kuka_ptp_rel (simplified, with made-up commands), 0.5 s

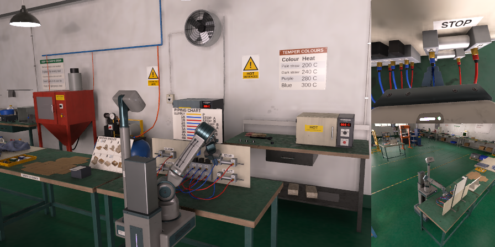R joints -122 -35 -108 107 -58 41 40, 630 -46 999, 50 0 -87, 0 -100 0, 5. Torso joints 454. Base. Camera -1289 -938 1625, 85 50 -16, 50 -86 -3

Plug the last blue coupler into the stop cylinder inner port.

PTP_REL {A1 -0.17, A2 -0.07, A3 -0.15, A4 -0.24, A5 -0.13, A6 -0.06, A7 0.07}
GRIP(26.4)
SET_base({forward -0.3, left 0.0, turn_left 0.01})
